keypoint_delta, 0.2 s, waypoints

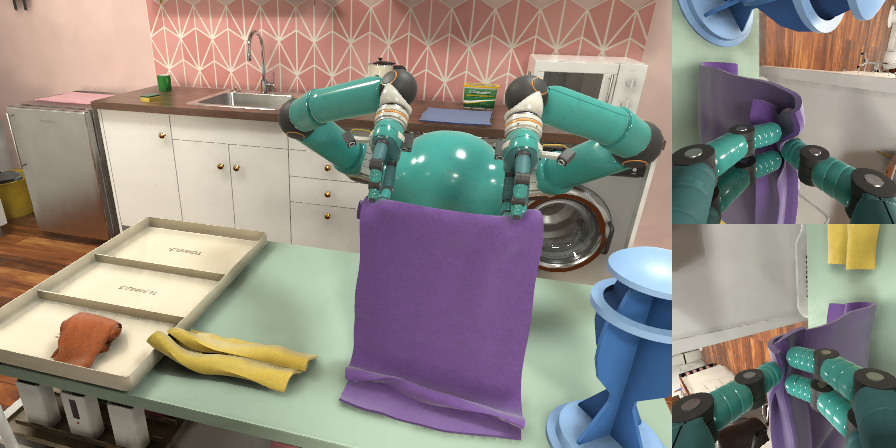R 68 300 780, -21 66 -72, 18 75 63, 2, tips 0 -10 144, 12 10 145, -12 8 145. L 287 300 716, -21 66 -72, -19 -75 -63, 0, tips 0 7 143, 12 -10 145, -12 -9 145. Base. Camera 1408, 0 41 91, 100 -1 0

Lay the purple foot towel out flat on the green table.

R504516516506522517505513514t500521488i500484492m500484493 L504517516505519514506516517t500481489i500516492m500517492 B500500500
